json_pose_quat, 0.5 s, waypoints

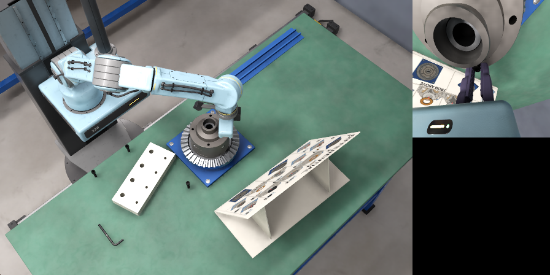R 597 243 135, 0 0 -100, -70 71 0, 12. Base. Camera 1176 -290 1453, -39 30 -87, 66 75 -4
{"arm": {"position": [0.597, 0.243, 0.135], "rotation": [0.002, -0.381, 0.924, 0.000], "gripper": 0.012}, "base": [0.000, 0.000, 0.000]}

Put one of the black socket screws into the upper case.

{"arm": {"position": [0.597, 0.242, 0.135], "gripper": 0.027}}
